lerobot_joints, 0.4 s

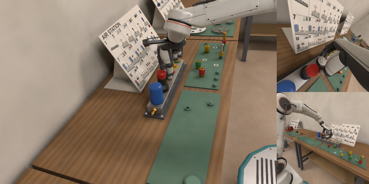R joints -11 13 90 -61 81 59, 663 -6 76, 0 0 -100, 50 -87 0, 45, tips 20 33 176, 34 100 178, 9 100 178, -14 60 80, -31 59 73. Torso joints 249. Base. Camera 396 801 598, 38 -72 -58, -92 -37 -13
{"j1.pos": -10.7, "j2.pos": 12.9, "j3.pos": 89.9, "j4.pos": -60.8, "j5.pos": 80.7, "j6.pos": 59.4, "grip.pos": 33, "thumb_x.pos": 20.3, "thumb_y.pos": 33.3, "thumb_z.pos": 176.2, "index_x.pos": 34.2, "index_y.pos": 99.6, "index_z.pos": 177.7, "middle_x.pos": 9.2, "middle_y.pos": 99.7, "middle_z.pos": 178.0, "ring_x.pos": -13.7, "ring_y.pos": 59.8, "ring_z.pos": 80.0, "little_x.pos": -31.1, "little_y.pos": 59.0, "little_z.pos": 72.5, "t1.pos": 249.3, "forward.pos": 0.0, "left.pos": 0.0, "turn_left.pos": 0.0}

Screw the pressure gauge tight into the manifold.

{"j1.pos": -5.3, "j2.pos": 5.5, "j3.pos": 98.9, "j4.pos": -43.8, "j5.pos": 56.5, "j6.pos": 35.8, "grip.pos": 38, "thumb_x.pos": 20.9, "thumb_y.pos": 29.9, "thumb_z.pos": 176.2, "index_x.pos": 34.2, "index_y.pos": 102.7, "index_z.pos": 177.7, "middle_x.pos": 9.2, "middle_y.pos": 102.2, "middle_z.pos": 178.0, "ring_x.pos": -13.7, "ring_y.pos": 59.8, "ring_z.pos": 79.8, "little_x.pos": -30.2, "little_y.pos": 58.4, "little_z.pos": 73.1, "t1.pos": 249.3, "forward.pos": -0.1, "left.pos": -0.2, "turn_left.pos": 0.0}
